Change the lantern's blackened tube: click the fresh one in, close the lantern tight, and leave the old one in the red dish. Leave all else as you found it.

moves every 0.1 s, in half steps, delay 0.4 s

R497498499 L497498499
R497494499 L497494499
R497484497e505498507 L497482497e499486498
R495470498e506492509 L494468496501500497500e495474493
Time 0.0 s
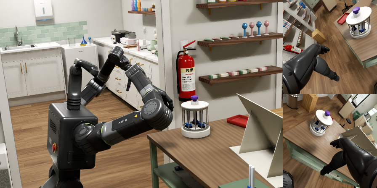C514 R511628681499600499592502540096t515488623i521606624m504606625r487607622l472604602e508606599 L488619770500600500408500461096t515512623i521394624m504394625r487393622l472396602e427623803

R495458498501500497500e501480508 L494458496e493464492
R495452498e496472506 L495452498e496462489
R497446499e497468508 L497446499e501456487
R499444498e495464509 L500442500e499454487
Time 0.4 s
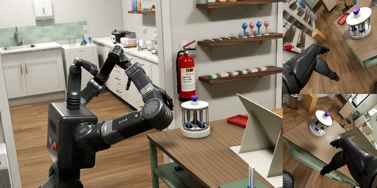C514 R511625681499600499592502540096t515488623i521606624m504606625r487607622l472604602e509606599 L488617770500600500408500461096t515512623i521394624m504394625r487393622l472396602e427622803

R499450498e496466506 L500450500e498458490
R499454498e495466504 L499454498e498460490
R498454501e494464502 L499454498e496460491
R500456500e494464502 L497456499e497460493
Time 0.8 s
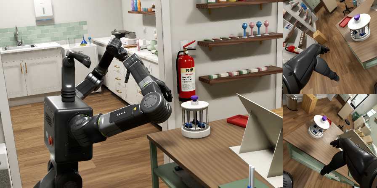C514 R510614681500600499592501540096t515488623i521606624m504606625r487607622l472604602e508600601 L488606769501600500408501461096t515512623i521394624m504394625r487393622l472396602e426613801

R499458498e495466504 L497458499e497462493
R499456498e497466503 L500458500e497460493
R500452500e496462506 L500452500e498456494
R497456499e497466503 L499456498e500460494
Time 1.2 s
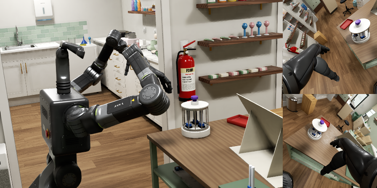C514 R510605681500600499592501540096t515488623i521606624m504606625r487607622l472604602e507592602 L488596769501600500408501461096t515512623i521394624m504394625r487393622l472396602e425604799

R497460499e497468503 L499460498500500500500e500462494
R499464498500500500500e500472504 L499464498e500466496
R500460500e500470506 L499458498e500462496
R500456500e501468508 L497454499500500500500e499458496
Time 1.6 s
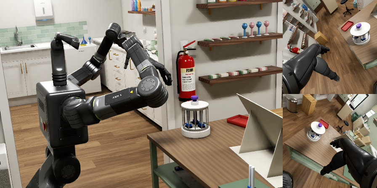C514 R511595681499600499592501540096t515488623i521606624m504606625r487607622l472604602e506585603 L488587770501600500408501461096t515512623i521394624m504394625r487393622l472396602e425595797

R497460499500500500500e501472508 L498460501e497460497
R497470499e503480507 L498472501e497470499
R499480498e505490507 L499482498e496480500
R499492498500500500500e503500507
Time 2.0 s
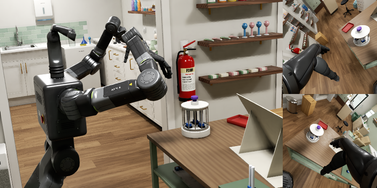C514 R511587681499600499592501540096t515488623i521606624m504606625r487607622l472604602e506578604 L488578770501600500408501461096t515512623i521394624m504394625r487393622l472396602e425587796

R497500499
L497496499
hold
hold
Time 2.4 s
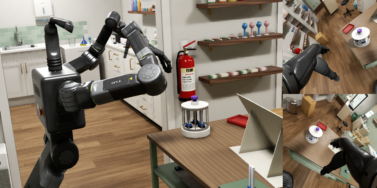C514 R511582681499600499592501540096t515488623i521606624m504606625r487607622l472604602e506573605 L489574770501600500408500461096t515512623i521394624m504394625r487393622l472396602e424580796

B500500501
B500498506
B501495516
B502492527
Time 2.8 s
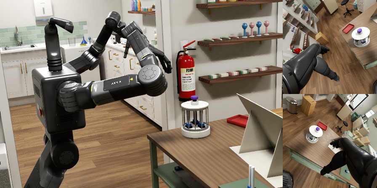C514 R511582681499600499592502540096t515488623i521606624m504606625r487607622l472604602e507574606 L489574770500600500408500461096t515512623i521394624m504394625r487393622l472396602e424580796

B503489536
B503486545
B504484554
B505482561
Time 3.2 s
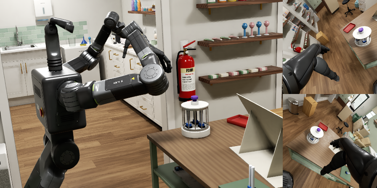C514 R511582683499600498590501543096t515488623i521606624m504606625r487607622l472604602e508574607 L486574772501600500409500458096t515512623i521394624m504394625r487393622l472396602e422580795

B505480567
B505479572
B506478577
B507477579
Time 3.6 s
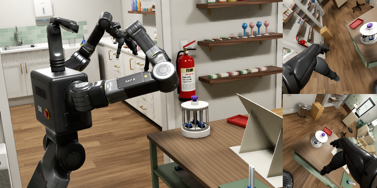C514 R513582694499600498583502555096t515488623i521606624m504606625r487607622l472604602e520574617 L475574777501600500416500446096t515512623i521394624m504394625r487393622l472396602e409580792

B507476581
B507476581
B507476581
B506477578
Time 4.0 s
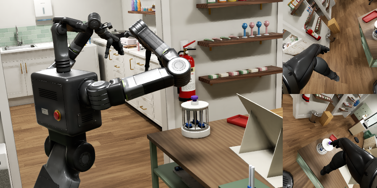C514 R512582710500600498569502572096t515488623i521606624m504606625r487607622l472604602e535574635 L457574783501600500430500429096t515512623i521394624m504394625r487393622l472396602e390580784

B506478575
B506479571
B505481565
B504483557
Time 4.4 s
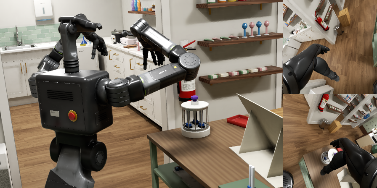C514 R507582727500600498550502587096t515488623i521606624m504606625r487607622l472604602e547574661 L436574785501600500449500414096t515512623i521394624m504394625r487393622l472396602e370580769

B503485549
B503488541
B502491532
B502494522
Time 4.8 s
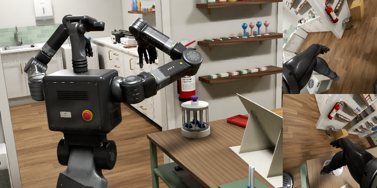C514 R500582740500600498531502595096t515488623i521606624m504606625r487607622l472604602e552574684 L418574782500600500468500405096t515512623i521394624m504394625r487393622l472396602e357580753

B501496511
hold
hold
hold
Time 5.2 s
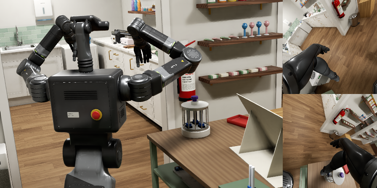C514 R494582747501600498520502598096t515488623i521606624m504606625r487607622l472604602e553574699 L409574779500600500479500402096t515512623i521394624m504394625r487393622l472396602e350580742

hold
hold
hold
hold
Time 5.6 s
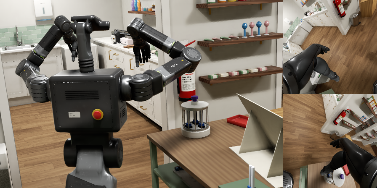C514 R494582747501600498519502598096t515488623i521606624m504606625r487607622l472604602e553574701 L408574779500600500480500402096t515512623i521394624m504394625r487393622l472396602e350580740

Ri501500500r500492501l500499501
Ri502500500m501500500r500462496l502480507
Rm502500500r502438471l505448498
Ri502500500r503448450l507439471
Rr503476452l505461452
Rl502488465
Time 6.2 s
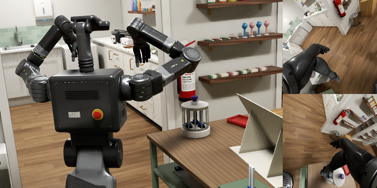C514 R494582747501600498519502598096t515488623i522605624m504606625r487591623l472598605e553574701 L408574779500600500480500402096t515512623i521394624m504394625r487393622l472396602e350580741

Rl500501484
hold
R510504494500502500500t500505501i500491501m500494500l500501497e512498487
R532516489500504500500t500511501i500486501m500489500e534494461
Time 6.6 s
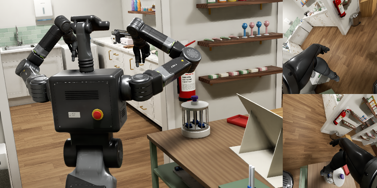C514 R494582747501600498519502598096t515488623i524605624m506606625r490540570l479538569e553574701 L408574779500600500480500402096t515512623i521394624m504394625r487393622l472396602e350580740

R559530485500506500500t500511501i500487500m500488500e553494432
R581542481500510500500t500513500i500490500m500488500e562498413
R590550477500514500500t500505500i500495500m500495500e558518413
R591548479501516502500t500505500m500495500e551532417
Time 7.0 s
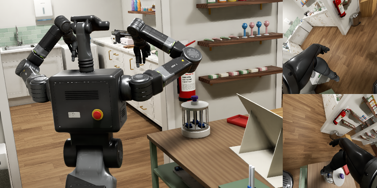C514 R495583747501600498520502598095t515491624i524599625m506602625r490540566l478539560e554574700 L408574779500600500480500402096t515512623i521394624m504394625r487393622l472396602e350580740

R587552481500516500500t500504500i500498500m500498500e543540423
R589548480500518500500t500513500i499494500m500494500r500501498l501500498
R588550478500518500500t500502500i500499500m500499500r500500499l501500500
R586546479502518499500i500502500m501499500
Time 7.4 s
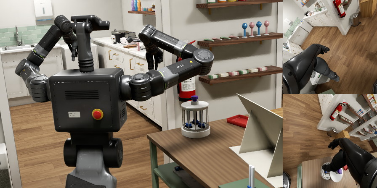C514 R512593743501600498528502596070t515504624i524587625m506590625r490540566l478539560e566574683 L408574779500600500480501402096t515512623i521394624m504394625r487393622l472396602e350580740

R589548480499518498500r500500501
R589548480499516498500
R589550480500516500500
R588550478500516500500
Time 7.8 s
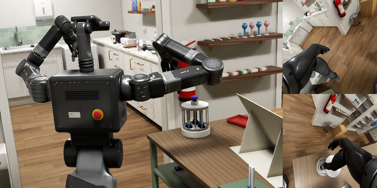C514 R531604739500600498540502592059t515511624i524584625m506586625r490540565l479539559e574582667 L408574779500600500480500402096t515512623i521394624m504394625r487393622l472396602e350580741

R578546480500512500500
R560534483502508499500
R537520490
R516508496499502498500
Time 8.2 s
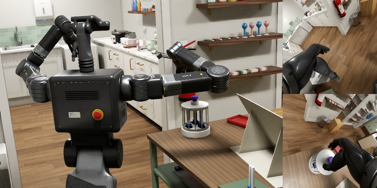C514 R550615735499600498551502586064t515508624i524586625m507586625r490540566l479539560e577588650 L408573779500600500480500402096t515512623i521394624m504394625r487393622l472396602e350580741

R502500499
hold
hold
hold
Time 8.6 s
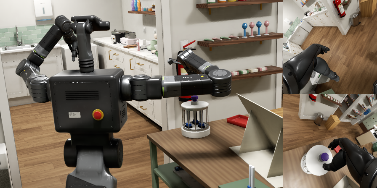C514 R562622732499600498555502583064t515508624i524586625m507586625r490540566l479539560e576589640 L408573779500600500480500402096t515512623i521394624m504394625r487393622l472396602e350580741

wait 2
R497496499
R495496498
hold
R497496499
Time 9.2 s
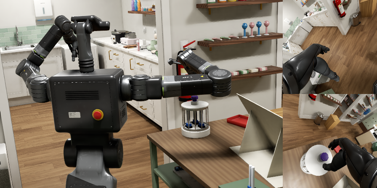C514 R562622733500600498555502583064t515508624i524586625m507586625r490540566l479539560e576589640 L408573779500600500480500402096t515512623i521394624m504394625r487393622l472396602e350580741

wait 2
R495512498t500505500i500495500m500495500
R491526499
R493532498t500505500i500495500m500495500
R496528500t500504500i500495500m500495500
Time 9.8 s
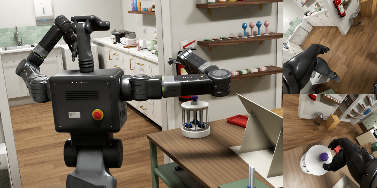C514 R562621732500600498555502583064t515508624i524586625m507586625r490540566l479539560e576589640 L408573779500600500480500402096t515512623i521394624m504394625r487393622l472396602e350580741

R497516499t500504500
R499504498t500509499i500496499m499496499r500500499l500500499
Rt500501500i500499500m500499500r499500500l500499500
Rt500505500i500496500m500497500
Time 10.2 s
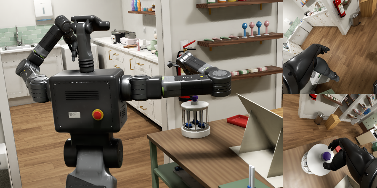C514 R561626732500600498555502583054t515512624i524581625m507581625r490540566l479539560e576590639 L408573779500600500480500402096t515512623i521394624m504394625r487393622l472396602e350580741

Rt500498500i500501500m500501500
Rt500498500i500501500m500501500
Rt500501500i500498500m500497500
Rt500509500i500491500m500491500
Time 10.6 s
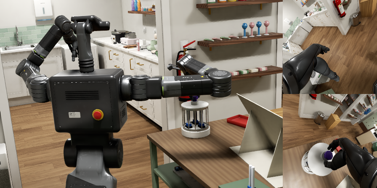C514 R561628732500600498555502583043t515518624i524576625m506576625r490540566l479539560e576590639 L408573779500600500480500402096t515512623i521394624m504394625r487393622l472396602e350580741

R497496499502494499500t500512500i500488500m500488500
R497496499502476499500t500507500i500493500m500493500
R497498499500458500500t500509498i499497499m500496498r500500499l500501499
R497498499500450500500t502525492i498490497m499490495r501500497l501500498
R497498499500446500500t504539483i498483494m499483492l501500497
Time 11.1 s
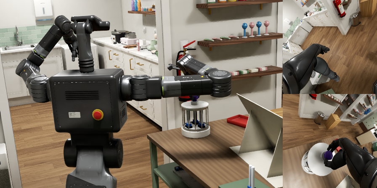C514 R561628732500600498554501584030t515524624i524569625m506569625r490540566l479539560e576590638 L408573779500600500480500402096t515512623i521394624m504394625r487393622l472396602e350580741

R497498499500432500500i498482494m499482492r500500497l501500497
R498498501500418500500t503539483i498479493m500479492r500500497
R498498501500410500500r500500497l500500498
R498498501500406500500r500500497l500500498
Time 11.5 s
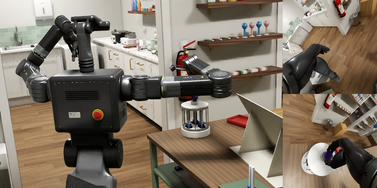C514 R561628732501600498523502597027t516526624i523568625m505568625r490540564l479539558e576589633 L408573779500600500480500402096t515512623i521394624m504394625r487393622l472396602e350580741

R498498501500404500500t503538483i497481494m499480492r500500497l500501498
R498498501500398500500t503536484i497482494m499481492r500501497l500501498
R496498500500390500500t502535486i497483495m500483493l500501498e502506587
R496498501500386500500t502533487i497484495l500501498e497502600
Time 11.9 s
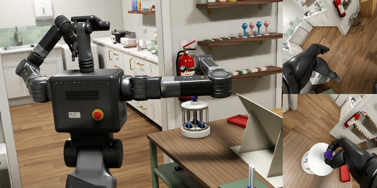C514 R562628732502600498468502595026t516527624i525567625m506568625r490540561l479539555e576589633 L408573779500600500480501402096t515512623i521394624m504394625r487393622l472396602e350580741

R496498501500386500500t502532487m500484493r499501499
R496498500500386500500t501532488i497485495m499484494l500501499
R496498500499390498500t501531488m499485494r499501499
R496498500499412498500r500501499e479488577
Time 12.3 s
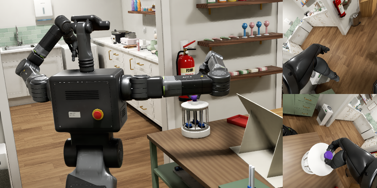C514 R563628732502600500412501547026t516526624i525567625m506568625r491541558l479540552e577591647 L408573779500600501480501402096t515512623i521394624m504394625r487393622l472396602e350580740

R494498500497434499500t501530488r500502499e485462549
R493498498499444498500e486440536 Le499500498
R495498498499448498500t500532488e483434528
R495498498499466498500t500534486i498484495m500485494e487454520
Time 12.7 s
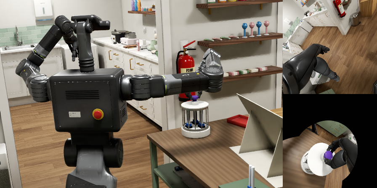C514 R564628732500600502407501463026t517526624i524567625m505568625r490542556l478542551e573591671 L408573779500600500480500402096t515512623i521394624m504394625r487393622l472396602e349580740

hold
R495498498499496498500
hold
Rt500530489i497486496m500486495
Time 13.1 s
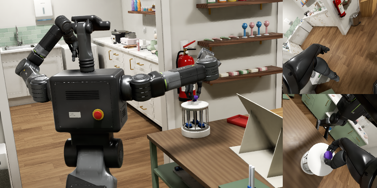C514 R564628733500600502424501435026t517526624i524567625m505567625r490543556l478542551e570581676 L408573779500600500480500402096t515512623i521394624m504394625r487393622l472396602e349580740

R495498498499502498500t500513497i499494499m500494498
R495498498499508498500t500499500i501500500m499500500
R495498498499526498500t500499500i500501500m500501500
R497498497499550498500t500499500i500502500m500502500
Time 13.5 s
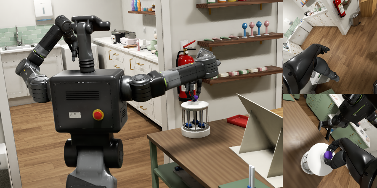C514 R564628733500600502426501433026t517526624i525567625m506567625r490543556l478542551e569579677 L408573779500600500480500402096t515512623i521394624m504394625r487393622l472396602e349580740

R499500498499576498500t500499500i499502500m500503500
R499500496500598500500t500497500i500504500m500505500e526510423
R498498494500610500500t500493500i499508500m500507500r500499502l500500503e526510404
R500496494500616500500t499494500i499506500m501505500r500498506l500499504
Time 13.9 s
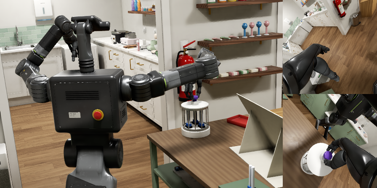C514 R563628733501600502414501448031t516522625i525569625m505568625r490543556l478542551e571580674 L408574779500600500480500402096t515512623i521394624m504394625r487393622l472396602e349580740

R499498496500616500500t499497500r500499504l501498506
R497498499502614499500t499500500r500497504
R497498499502610499500r500498504l500500502
R497496499502604499500t500501500l500500502
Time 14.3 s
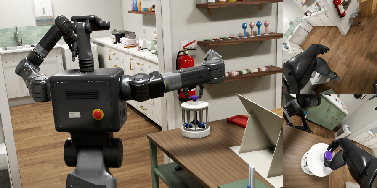C514 R563628732502600500401502512042t516518625i524575626m505575625r490542557l478541553e575582661 L408573779500600500480501402096t515512623i521394624m504394625r487393622l472396602e349580740

R497496499502598499500
R496496500502594499500r500501502
R496498500502592499500
R497498499500592500500
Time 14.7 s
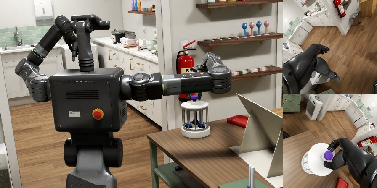C514 R562628732501600498440502580045t515516625i524576625m506576625r490539564l478540558e577587641 L408573779500600500480500402096t515512623i521394624m504394625r487393622l472396602e349579740

R497498499500592500500
R496496501500598500500
R496496501500604500500
R498498501499608498500
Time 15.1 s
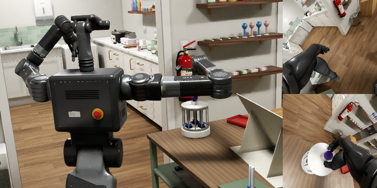C514 R562628732501600498505502600044t515517625i524576625m506576625r490540566l478540559e576589632 L408573779500600500480500402096t515512623i521394624m504394625r487393622l472396602e349579740

R498498501499612498500e494456604
R498498501497616499500e486450613
R500494500497614499500e479458609
R497500497496614500500e473462601
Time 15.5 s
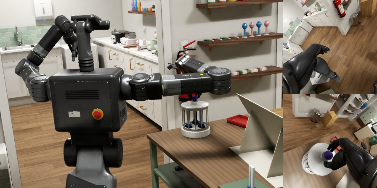C514 R561628732499600499570502571044t515517625i524576625m506576625r490540566l478540559e576587640 L408573779500600500480501402096t515512623i521394624m504394625r487393622l472396602e349579740

R497498497497614499500e466448589
R499496496497614499500e459438576
R499494496498616501500e457442566
R499494496498590501500e468464545
